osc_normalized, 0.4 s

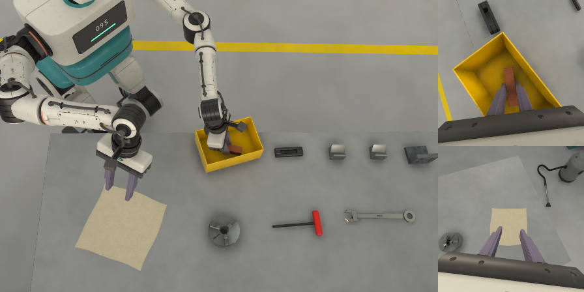R 575 -316 245, 11 -38 -92, -96 -27 0, 50. L 655 62 22, 23 15 -96, 53 -85 -1, 25. Camera 914 -422 1306, -20 34 -92, 73 67 8

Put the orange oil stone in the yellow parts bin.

[0.000, 0.000, 0.000, 0.000, 0.000, 0.000, 0.22, 0.001, 0.001, 0.010, 0.000, 0.000, 0.000, 0.38]
